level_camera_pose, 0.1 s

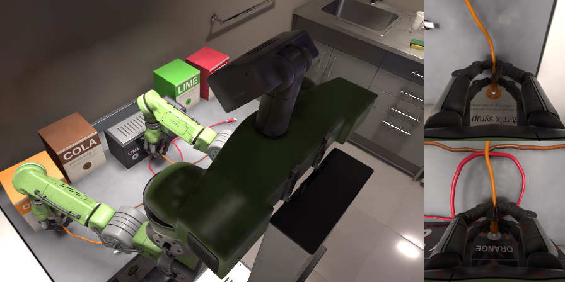R -175 966 830, 4 100 -3, -66 0 -75, 1, tips 19 -8 147, 18 10 147, -18 13 146, -18 -14 146. L -470 966 507, 1 100 0, -74 1 -67, 2, tips 19 8 147, 18 -10 147, -18 -13 145, -18 13 146. Base. Camera 1025, 3 73 68, 100 -4 0
R456742458504600497434500425001t500500500i500500500m500500500r500500500 L383742377501600500426501433002t500500500i500500500m500500500r500500500 B500500500

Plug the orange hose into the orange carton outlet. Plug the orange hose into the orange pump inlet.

R454741459504600497434500425000t500529481i500460473m500462476r500537477 L382741377501600500426501433000t500470481i500540473m500537478r500462476
